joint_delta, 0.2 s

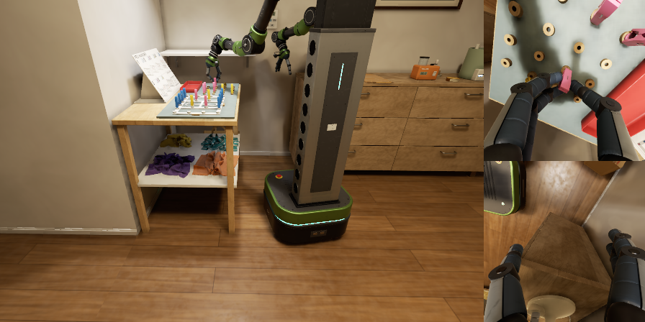R joints -23 55 21 -1 -116 4, 618 1 867, 2 -6 -100, 94 35 0, 126, tips 0 -75 146, 12 74 147, -12 74 147. L joints 27 25 70 -33 -86 -105, 551 511 836, 2 -11 -99, -21 97 -11, 7, tips 0 15 145, 12 -11 147, -12 -7 147. Torso joints 657. Base. Camera -1268 636 1188, 87 -15 -48, -17 -99 0

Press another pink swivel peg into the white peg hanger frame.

R500499502500499500500 L502499576501438457493t500488495i500509496m500506496 B500500500
